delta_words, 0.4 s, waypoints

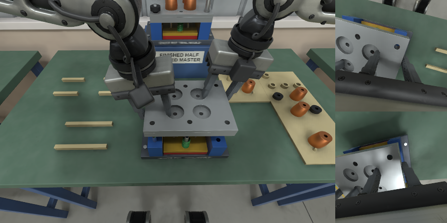R 122 273 270, -17 99 0, 99 17 1, 49. L -29 273 213, 17 99 0, -99 17 -1, 49. Base. Head 0 52. Camera 420, 0 79 62, 100 0 0

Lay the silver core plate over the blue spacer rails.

R left 1 down 4 near 1 ccw 1 close 10 L right 1 down 3 near 1 tipright 1 close 10 B500500500 E500500
